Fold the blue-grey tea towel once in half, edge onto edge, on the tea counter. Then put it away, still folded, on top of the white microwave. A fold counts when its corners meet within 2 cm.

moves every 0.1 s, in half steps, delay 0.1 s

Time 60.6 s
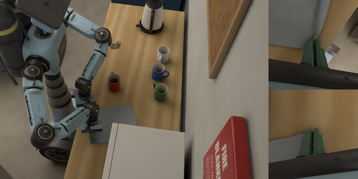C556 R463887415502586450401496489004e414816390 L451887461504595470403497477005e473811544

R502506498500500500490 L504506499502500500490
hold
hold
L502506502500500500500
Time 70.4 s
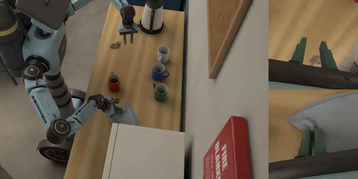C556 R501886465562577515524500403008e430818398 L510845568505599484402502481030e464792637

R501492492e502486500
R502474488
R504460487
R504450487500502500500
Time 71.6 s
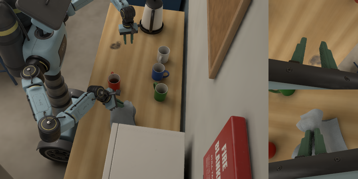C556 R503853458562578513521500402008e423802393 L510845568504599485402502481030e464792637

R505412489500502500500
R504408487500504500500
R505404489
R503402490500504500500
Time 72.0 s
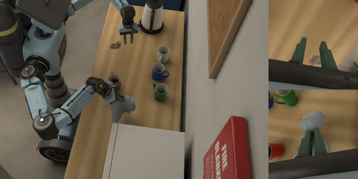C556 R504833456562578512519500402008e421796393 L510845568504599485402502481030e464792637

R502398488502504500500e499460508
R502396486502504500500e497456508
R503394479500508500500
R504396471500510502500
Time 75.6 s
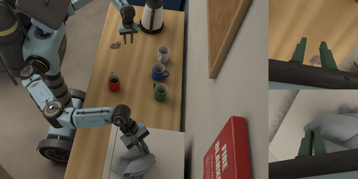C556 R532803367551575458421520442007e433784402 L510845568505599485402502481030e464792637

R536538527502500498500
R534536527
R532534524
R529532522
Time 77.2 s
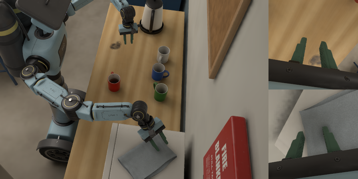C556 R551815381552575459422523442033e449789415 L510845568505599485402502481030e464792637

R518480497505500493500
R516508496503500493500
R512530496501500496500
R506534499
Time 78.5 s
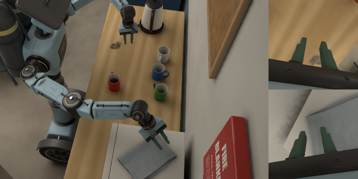C556 R551809380555573461423527442031e450786416 L510845568504599485402502481030e464792637

R428440506497500505505 L500500500
R419442515497500505500
R413448526499500504500
R410452535e432484461
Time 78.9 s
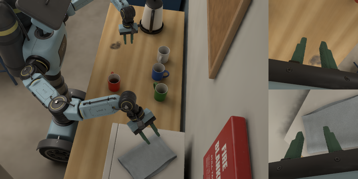C556 R536795381553574459422524442044e437781406 L510845568504599484402501481030e464792637

R412458537500500502500e439486468
R428468532e452494476
R447480526500500502503
R472492516
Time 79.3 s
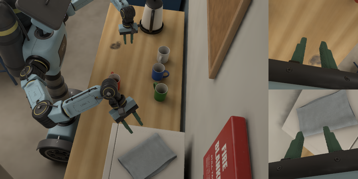C556 R517786389553574459422523441044e423779398 L510845568505599484402502481030e464792637

hold
hold
R502500500
hold
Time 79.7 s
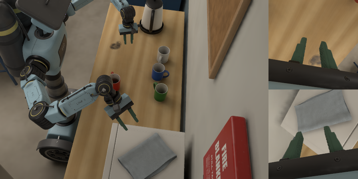C556 R514785391552574459422522442047e421779397 L510845568504599485402502481030e464792637

hold
hold
hold
hold
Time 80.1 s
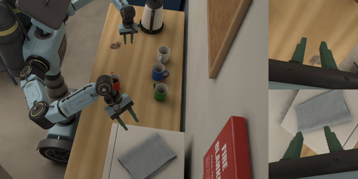C556 R514785391552575459422522442047e421778397 L510845568505599485402502481030e464792637

hold
hold
hold
hold
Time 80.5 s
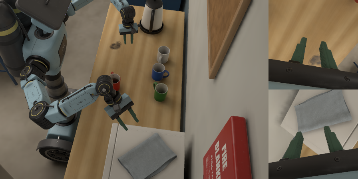C556 R514785391552575459422522442047e421778397 L510845568505599485402502481030e464792637

done
